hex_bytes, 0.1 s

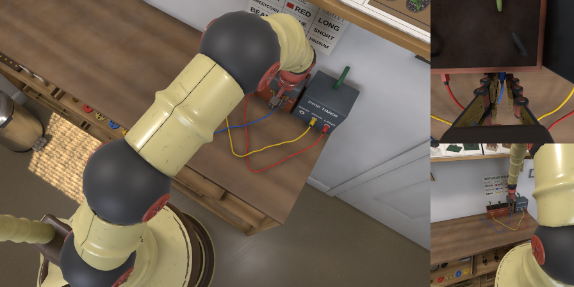R 246 921 481, 3 100 5, 86 0 -51, 13. Base. Camera 986, 3 94 34, 100 -4 0

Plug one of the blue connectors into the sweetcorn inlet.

800800800800800800D08800800800
